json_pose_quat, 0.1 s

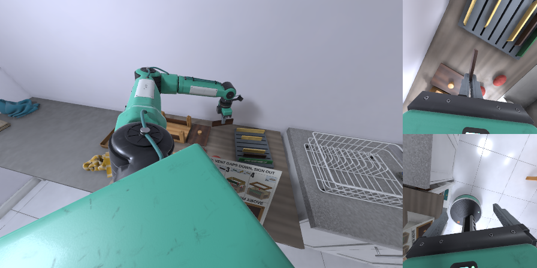R 429 -331 292, 0 0 -100, -34 -94 0, 110. L 535 518 181, 0 0 -100, -36 -93 0, 5. Base. Head 58 48. Camera 96 68 750, 35 57 -75, 85 -53 0
{"right": {"position": [0.429, -0.331, 0.292], "rotation": [0.001, -0.985, 0.171, 0.001], "gripper": 0.110}, "left": {"position": [0.535, 0.518, 0.181], "rotation": [0.001, 0.983, -0.186, 0.003], "gripper": 0.005}, "base": [0.000, 0.000, 0.000], "head": [1.012, 0.839]}

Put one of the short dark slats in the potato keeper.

{"left": {"position": [0.502, 0.552, 0.179], "rotation": [0.000, 0.992, -0.129, 0.000], "gripper": 0.000}, "head": [1.011, 0.839]}
